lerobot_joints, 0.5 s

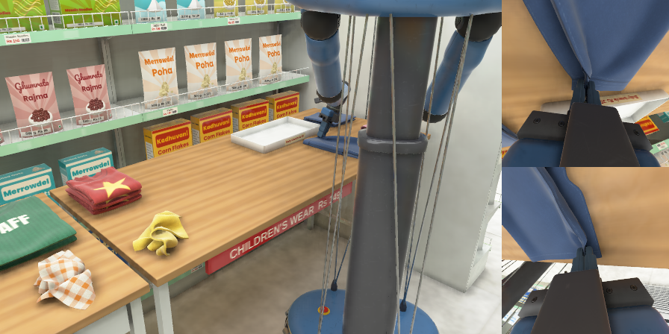R joints -11 27 67 13 -106 -41, 530 -75 827, -25 18 -95, 78 -54 -31, 5. L joints -8 38 48 -19 -96 -118, 609 210 828, -13 34 -93, -78 54 31, 8. Torso joints 700. Base. Camera -1235 152 1454, 90 19 -40, 20 -98 -1
{"right_j1.pos": -11.3, "right_j2.pos": 26.9, "right_j3.pos": 66.6, "right_j4.pos": 13.4, "right_j5.pos": -105.7, "right_j6.pos": -41.5, "right_grip.pos": 5, "left_j1.pos": -8.3, "left_j2.pos": 37.6, "left_j3.pos": 47.8, "left_j4.pos": -18.7, "left_j5.pos": -95.8, "left_j6.pos": -118.4, "left_grip.pos": 9, "t1.pos": 699.6, "forward.pos": 0.0, "left.pos": 0.0, "turn_left.pos": 0.0}

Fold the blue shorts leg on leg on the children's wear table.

{"right_j1.pos": -10.9, "right_j2.pos": 27.6, "right_j3.pos": 65.5, "right_j4.pos": 13.3, "right_j5.pos": -105.5, "right_j6.pos": -42.0, "right_grip.pos": 20, "left_j1.pos": -8.5, "left_j2.pos": 38.7, "left_j3.pos": 46.0, "left_j4.pos": -18.7, "left_j5.pos": -95.2, "left_j6.pos": -118.0, "left_grip.pos": 20, "t1.pos": 699.6, "forward.pos": 0.2, "left.pos": -0.1, "turn_left.pos": 0.0}
